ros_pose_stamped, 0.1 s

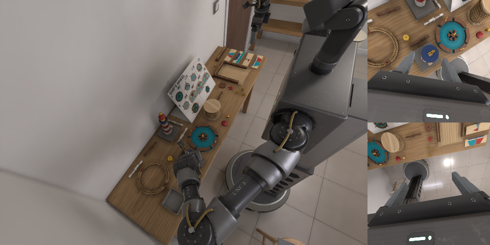R 340 -348 504, 0 0 -100, 0 -100 0, 110. L 428 330 223, 38 -37 -85, -70 -71 0, 68. Base. Camera 166 597 1118, 36 -41 -84, -87 -48 -14
right_pose: {position: {x: 0.3396, y: -0.3477, z: 0.5036}, orientation: {x: -1.000, y: 0.000, z: 0.001, w: 0.001}}
right_gripper: {position: 0.1100}
left_pose: {position: {x: 0.4277, y: 0.3303, z: 0.2229}, orientation: {x: 0.890, y: -0.365, z: 0.254, w: 0.103}}
left_gripper: {position: 0.0677}
base: {forward: 0.0000, left: 0.0000, turn_left: 0.000}

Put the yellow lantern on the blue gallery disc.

right_pose: {position: {x: 0.3395, y: -0.3478, z: 0.5037}, orientation: {x: -1.000, y: 0.000, z: 0.000, w: 0.000}}
left_pose: {position: {x: 0.4272, y: 0.3491, z: 0.2389}, orientation: {x: 0.889, y: -0.377, z: 0.240, w: 0.102}}
left_gripper: {position: 0.0617}
